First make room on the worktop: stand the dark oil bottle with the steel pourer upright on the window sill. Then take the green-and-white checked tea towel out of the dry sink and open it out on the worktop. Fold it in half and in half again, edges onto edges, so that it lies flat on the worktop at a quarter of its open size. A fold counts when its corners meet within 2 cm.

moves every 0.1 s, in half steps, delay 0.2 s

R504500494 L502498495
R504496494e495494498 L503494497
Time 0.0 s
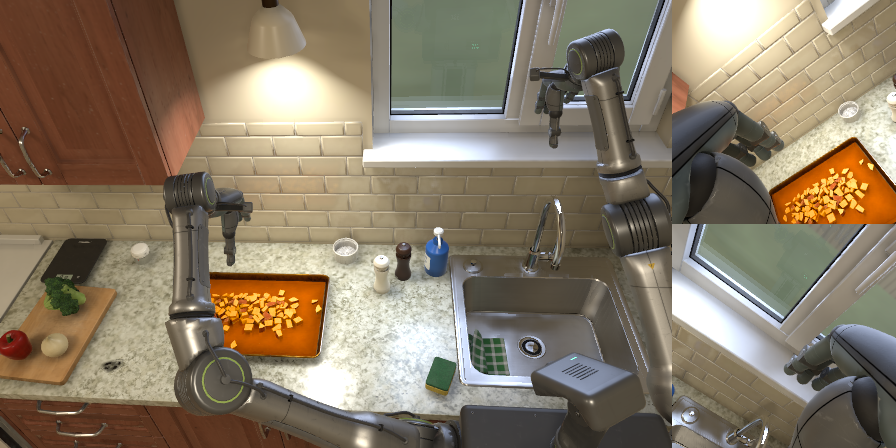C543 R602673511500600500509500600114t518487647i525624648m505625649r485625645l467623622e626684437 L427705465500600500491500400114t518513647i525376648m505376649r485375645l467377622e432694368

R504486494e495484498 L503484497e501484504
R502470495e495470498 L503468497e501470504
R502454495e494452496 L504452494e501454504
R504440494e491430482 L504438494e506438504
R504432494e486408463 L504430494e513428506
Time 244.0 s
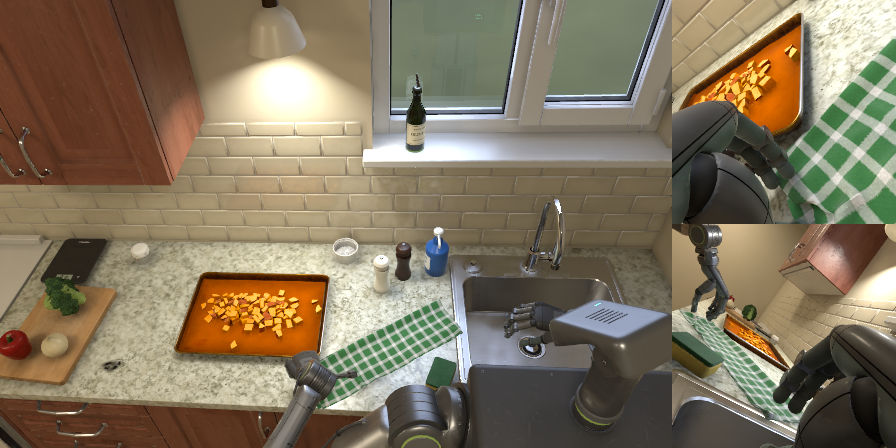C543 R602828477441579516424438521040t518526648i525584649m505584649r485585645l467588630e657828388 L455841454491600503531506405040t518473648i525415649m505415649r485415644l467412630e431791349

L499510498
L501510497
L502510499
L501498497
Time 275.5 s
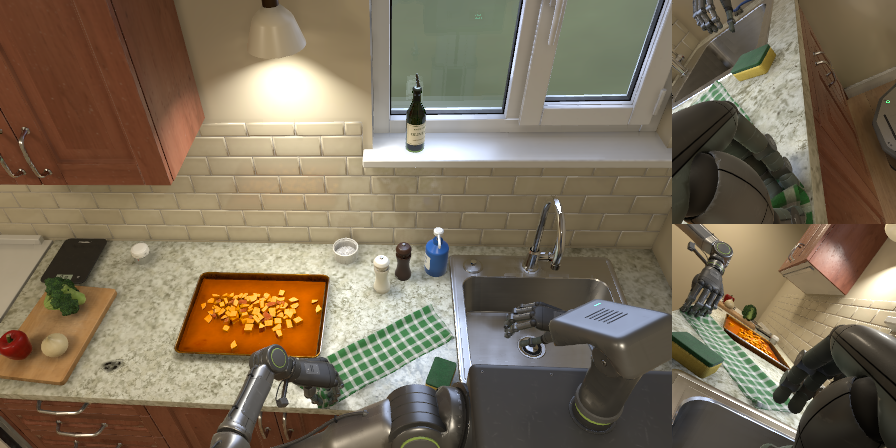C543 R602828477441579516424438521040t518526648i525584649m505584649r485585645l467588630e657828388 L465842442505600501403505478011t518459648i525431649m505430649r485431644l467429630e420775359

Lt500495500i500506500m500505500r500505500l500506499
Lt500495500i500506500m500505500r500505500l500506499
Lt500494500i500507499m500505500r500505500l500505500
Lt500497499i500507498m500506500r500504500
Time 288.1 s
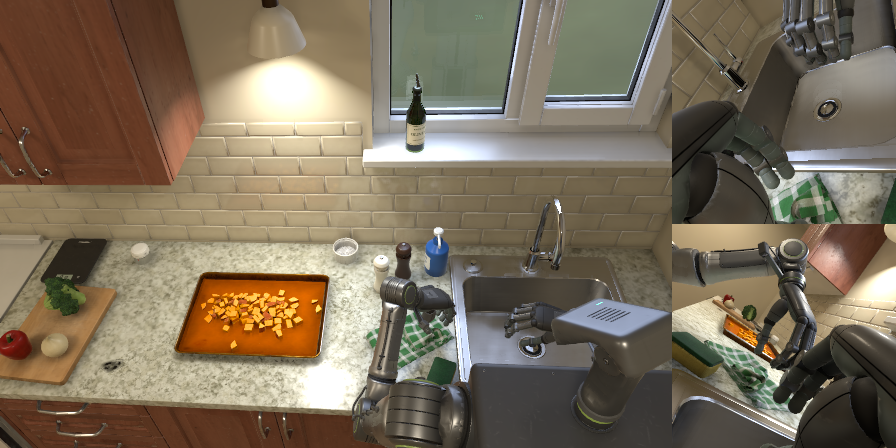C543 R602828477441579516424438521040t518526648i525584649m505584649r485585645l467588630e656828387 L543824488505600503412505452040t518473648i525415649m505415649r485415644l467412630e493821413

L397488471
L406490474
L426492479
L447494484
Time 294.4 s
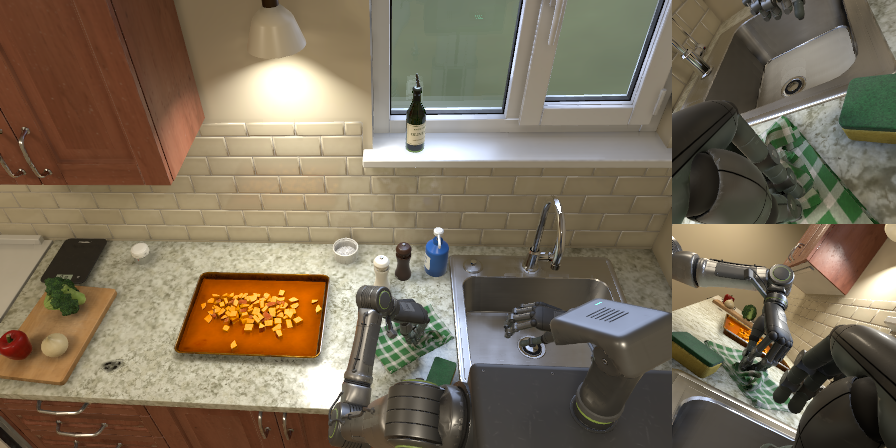C543 R602828477441579516424438521040t518526648i525584649m505584649r485585645l467588630e656828388 L530839488500600500406500465000t517453649i525438650m504440650r486442645l467440630e483819409

L512458519501456502500
L514462525501452502500
L517466532503452501500
L521474537502450499500
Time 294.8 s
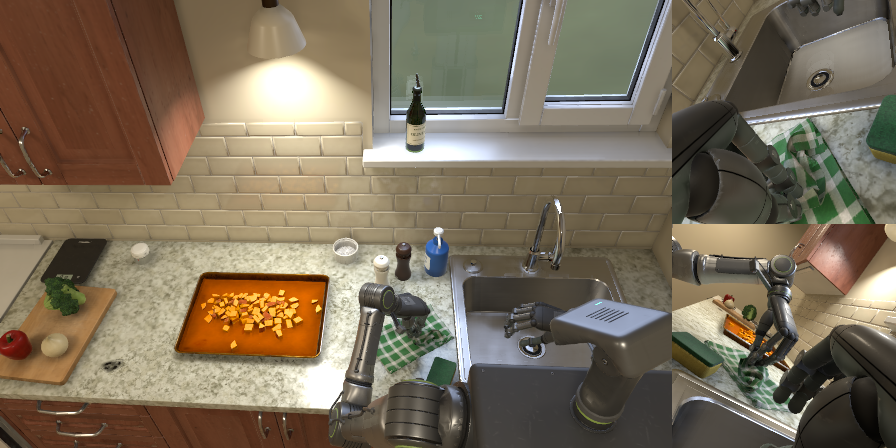C543 R602828477441579516424438521040t518526648i525584649m505584649r485585645l467588630e656828388 L531833490500600499416500446000t517453649i525438650m504440650r486442645l467440630e486820410

L522478541502450499500
L523486543500450500500
L523490543501452502500
L523500543501452502500
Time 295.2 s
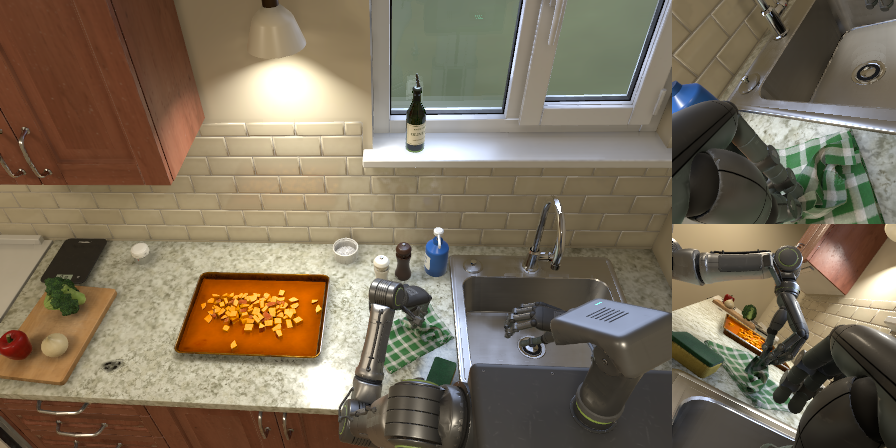C543 R602828477441579516424438521040t518526648i525584649m505584649r485585645l467588630e656828388 L534829497501600500435500424000t517453649i525438650m504440650r486442645l467440630e493821413

L520506542501452502500
L520514542501450502500
L519520540501452502500
L518522536503454501500
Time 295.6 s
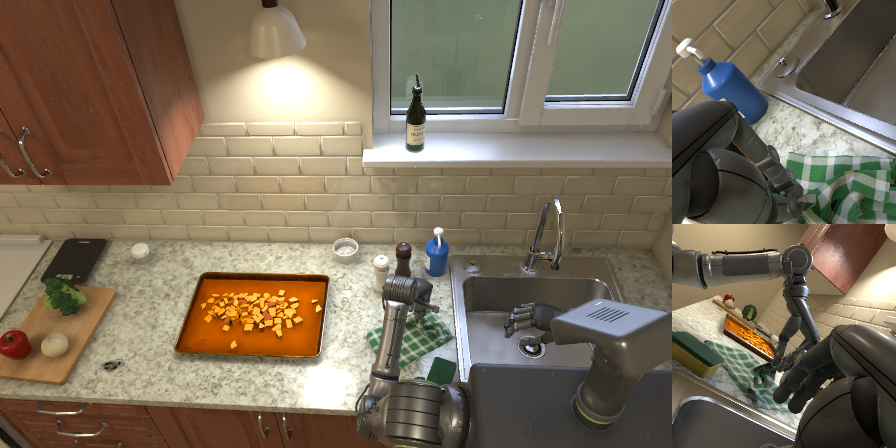C543 R602828477441579516424438521040t518526648i525584649m505584649r485585645l467588630e656828387 L537829504501600499459499409000t517453649i525439650m504440650r486442645l467440630e505821415

L517522532503460501500
L512518525503468501500
L509512518501478502500
L504508509501486502500
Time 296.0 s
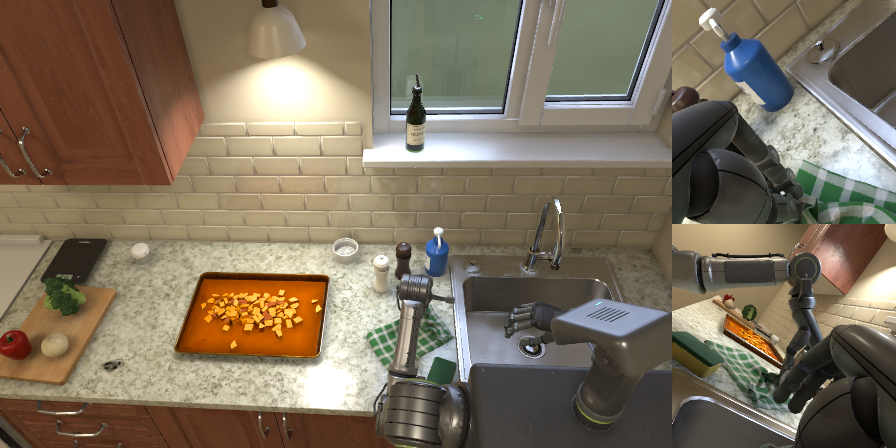C543 R602828477441579516424438521040t518526648i525584649m505584649r485585645l467588630e656828387 L540833511501600499483500401000t517453649i525439650m504440650r486442645l467440630e515822416

hold
hold
hold
hold
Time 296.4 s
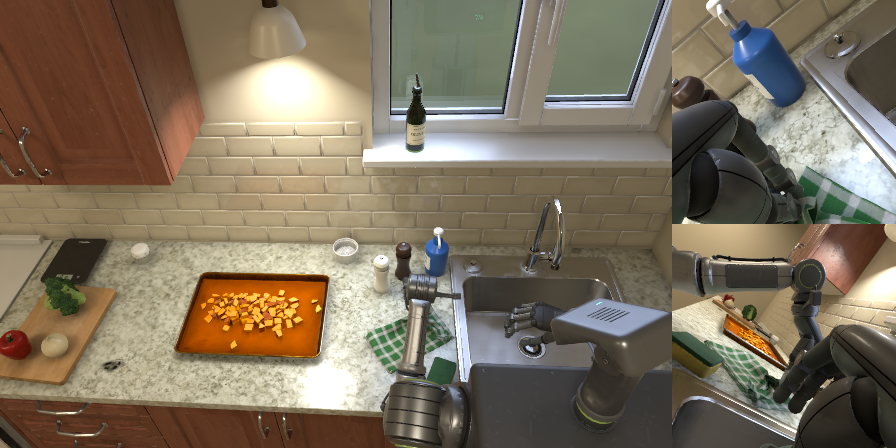C543 R602828477441579516424438521040t518526648i525584649m505584649r485585645l467588630e656828387 L541834513500600500491500400000t517453649i525439650m504440650r486442645l467440630e518822416

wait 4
L503504503500496500500
L510508509500490500500
L516516513500486500500
L518522514501482502500
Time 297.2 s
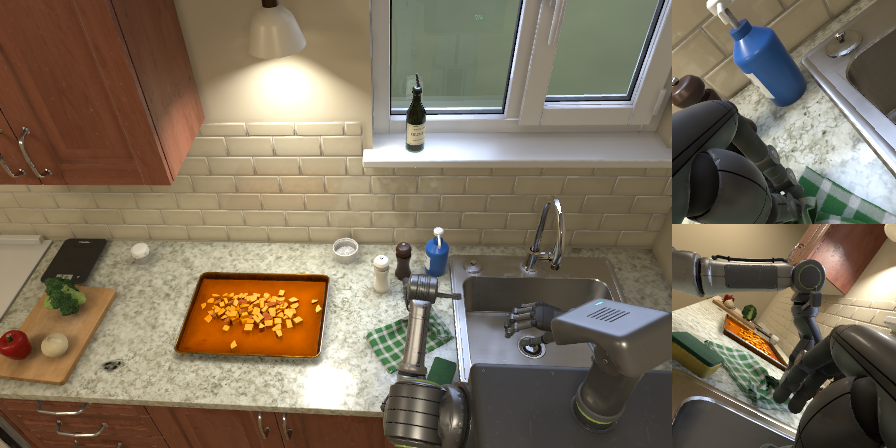C543 R602828477441579516424438521040t518526648i525584649m505584649r485585645l467588630e656828387 L541835513500600500493500400000t517453649i525439650m504440650r486442645l467440630e519822416

L516524509501482502500
L510524505501484502500
hold
hold
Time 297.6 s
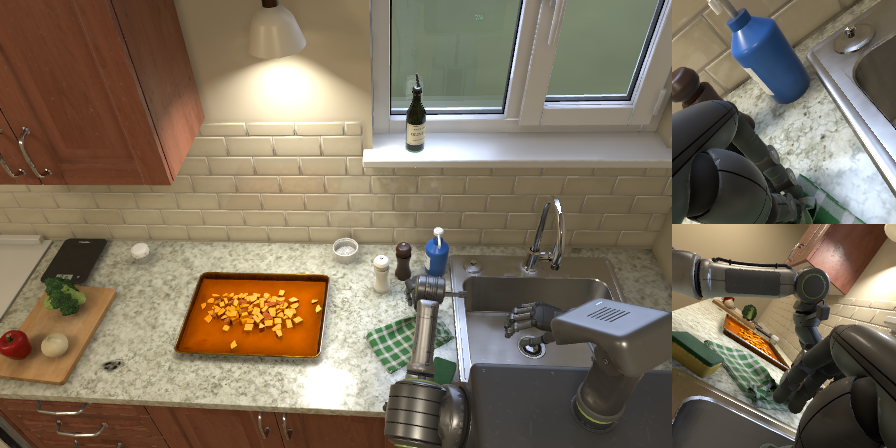C543 R602828477441579516424438521040t518526648i525584649m505584649r485585645l467588630e656828387 L544839516500600500503500400000t517453649i525439650m504440650r486442645l467440630e525822415

hold
L499500498502500499500
hold
hold
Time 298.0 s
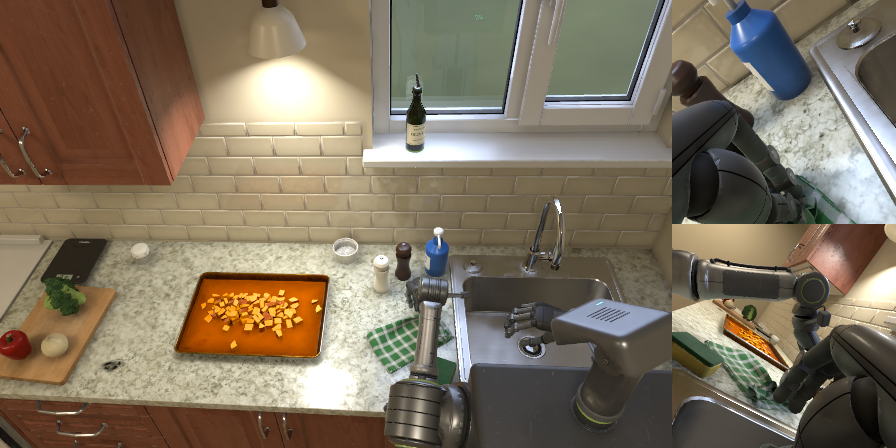C543 R602828477441579516424438521040t518526648i525584649m505584649r485585645l467588630e656828387 L544840516500600500505500400000t517453649i525439650m504440650r486442645l467440630e525822415

hold
L500496500t502488496i499506498m501502498r499498500l500498500
Lt502499498i500494501m501493499r499490501l497491501
L499496503t501511499i500486500m501488499r500483501l499481501
L499496503t501515499i499487499m500483500r500480501l501480500
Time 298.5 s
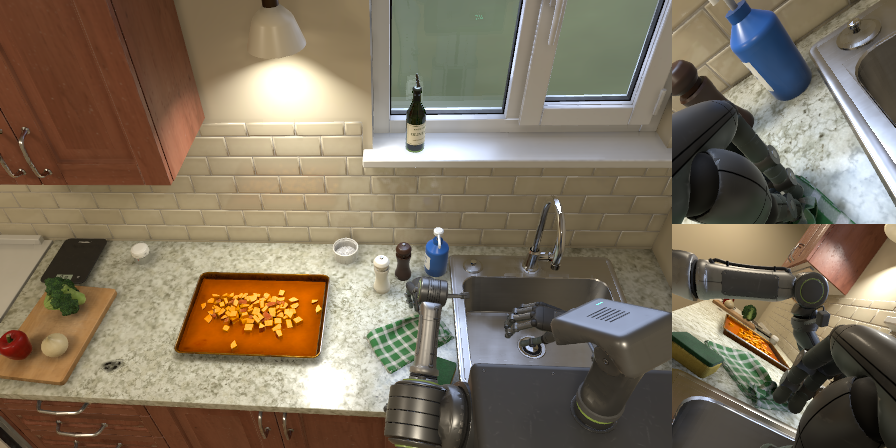C543 R602828477441579516424438521040t518526648i525584649m505584649r485585645l467588630e656828387 L544840516500600500505500400000t517453649i525439650m505439650r485441645l467439630e525822415

L499496503t500515500i500485498m500487501r500488499l502488499
L499496503t500508500i500491499r500494499l502495499
hold
L499494503i500499500m500499500l500499500
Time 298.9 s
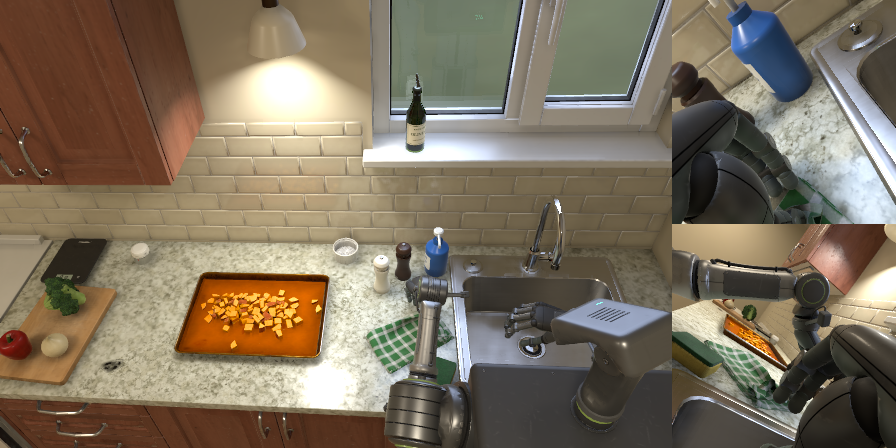C543 R602828477441579516424438521040t518526648i525584649m505584649r485585645l467588630e656828387 L544840517500600500505500400027t517467648i525423649m505422649r485421645l467419630e525822415

L501482502
L500466500
L499444496500504500500t500499500
L496432491500508500500
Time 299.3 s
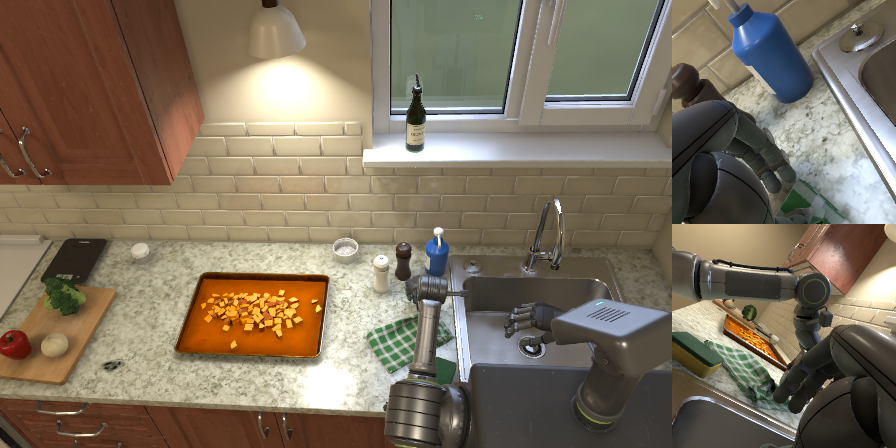C543 R602828477441579516424438521040t518526648i525584649m505584649r485585645l467588630e656828387 L544839517500600500505500400031t518469648i525420649m505420649r485420645l467418630e525821417

L491434482500518500500
L485448472500530500500
L480464465502540499500
L476478460501544497500
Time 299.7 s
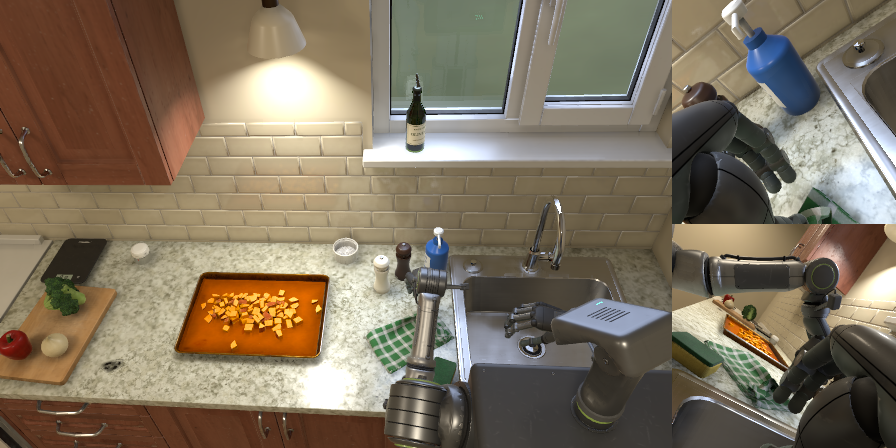C543 R602828477441579516424438521040t518526648i525584649m505584649r485585645l467588630e656828387 L543829516500600501499501400030t518468648i525420649m505420649r485420645l467418630e521819420

L475488458501546497500
L475492458501546497500
L475494458501548497500
L477494457501548497500
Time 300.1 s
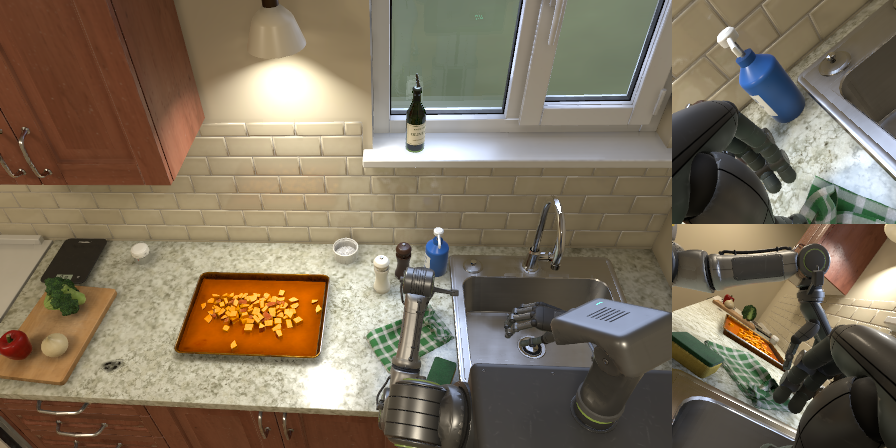C543 R602828477441579516424438521040t518526648i525584649m505584649r485585645l467588630e656828387 L540825510500600502475502403030t518468648i525420649m505420649r485420645l467418630e509820418

L477496455499548498500
L477494457501548497500
L475496458501548497500
L475496458501546497500
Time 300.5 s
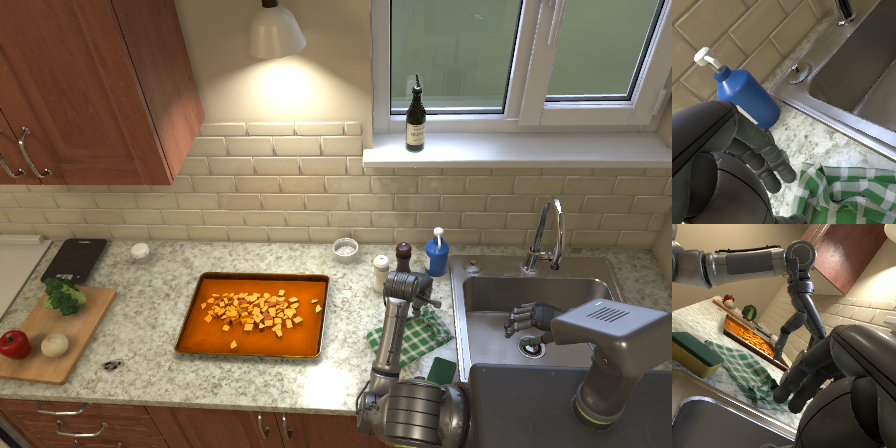C543 R602828477441579516424438521040t518526648i525584649m505584649r485585645l467588630e656828387 L536824503501600503449503414030t518468648i525420649m505420649r485420645l467418630e496820416

L475496458501546497500
L475494458501546497500
L479494461499544498500
L481496467499538498500
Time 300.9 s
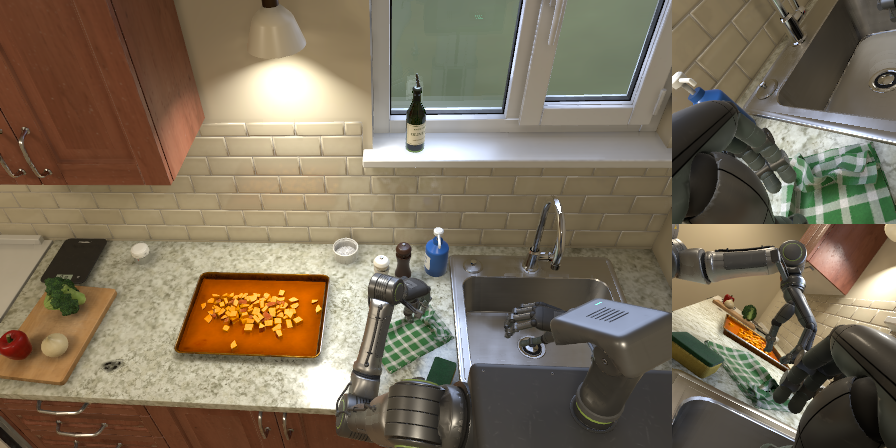C543 R602828477441579516424438521040t518526648i525584649m505584649r485585645l467588630e656828387 L532824497503600503428504430030t518468648i525420649m505420649r485420645l467418630e484817414

L486498473499530498500
L490498480499522498500
hold
hold
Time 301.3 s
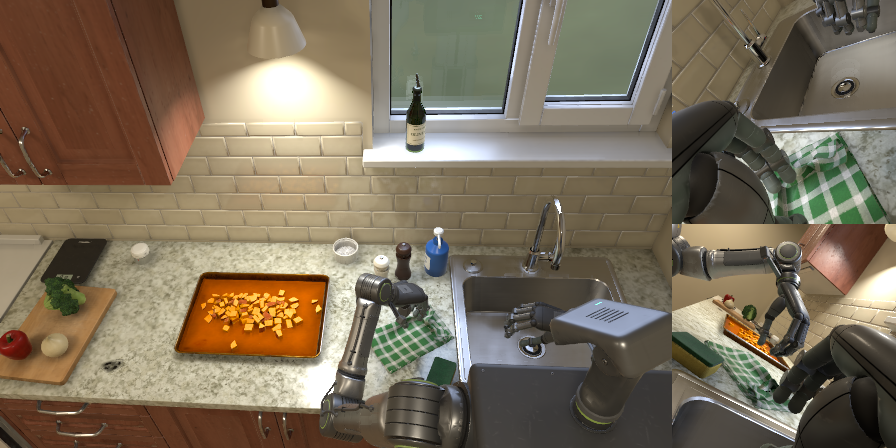C543 R602828477441579516424438521040t518526648i525584649m505584649r485585645l467588630e656828388 L529823492504600503415505447030t518468648i525420649m505420649r485420645l467418630e477815413

hold
hold
hold
hold
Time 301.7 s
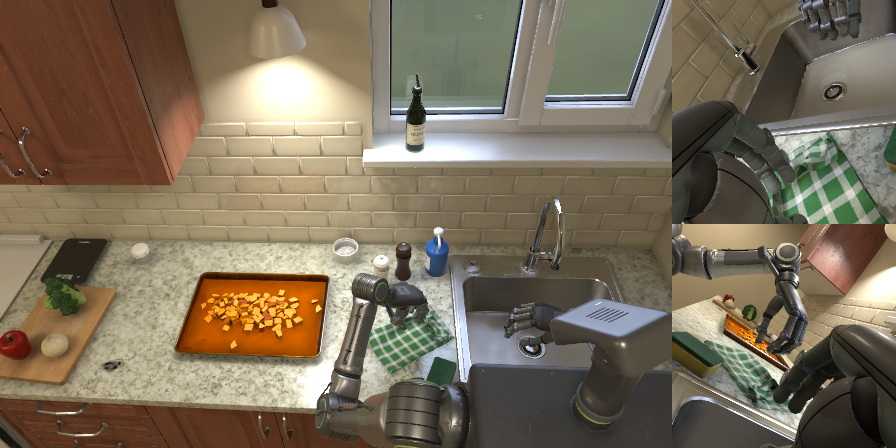C543 R602828477441579516424438521040t518526648i525584649m505584649r485585645l467588630e656828388 L528823491505600502413505450030t518468648i525420649m505420649r485420645l467418630e476815413

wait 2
L509508490t500496500i500503500m500504500r500503500l500504500
L516520481499500503500t500495500i500504500m500506500r500505500l500505500
L527538470498500505500t500495500i500505500m500506500r500505500l500505500
L533548464498500505500t500496500i500505500m500504500r500505500l500504500
L537554462496500506500i500501500m500501500
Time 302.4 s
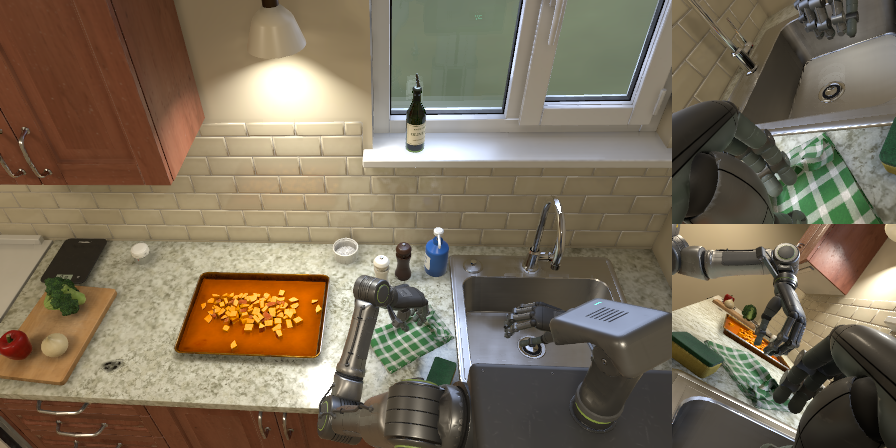C543 R602828477441579516424438521040t518526648i525584649m505584649r485585645l467588630e656828388 L530826489503600502413504450021t518463648i525424649m505426649r485424645l467422630e479817411

L534550466498500505500t500494498i500503499m500502499
L530544478t500499500i500501500m500501500
L525538488499500503500
L521530498
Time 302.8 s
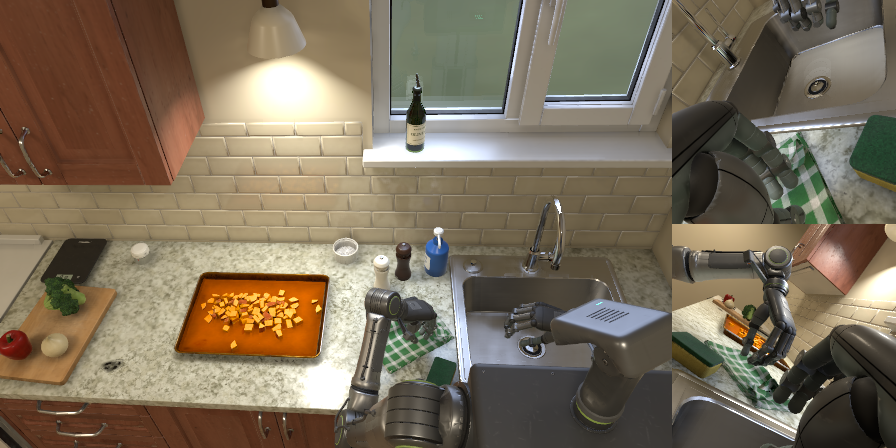C543 R602828477441579516424438521040t518526648i525584649m505584649r485585645l467588630e656828388 L536835483501600500413501450013t518459647i525428649m505428649r485427645l467425630e489823405

L519526504
L512516504
hold
hold
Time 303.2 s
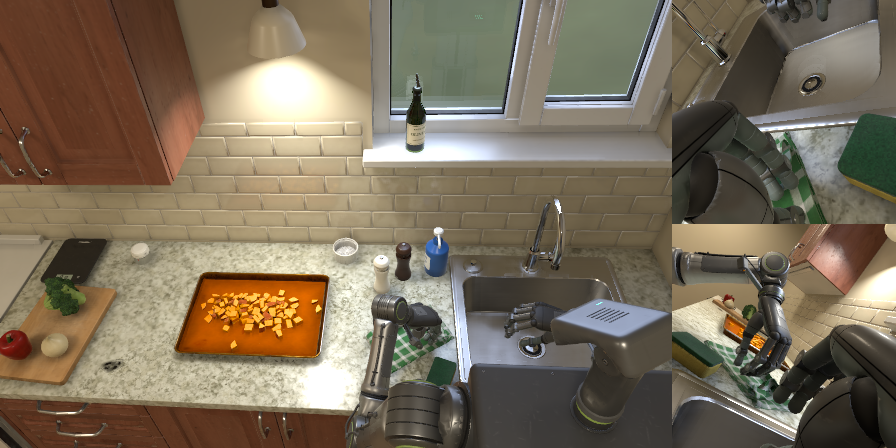C543 R602828477441579516424438521040t518526648i525584649m505584649r485585645l467588630e656828388 L539840484500600500413500450015t518461648i525427649m505428649r485427645l467425630e495825403

L501498497
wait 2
L501500497
L501506497
L499510498
L499512498
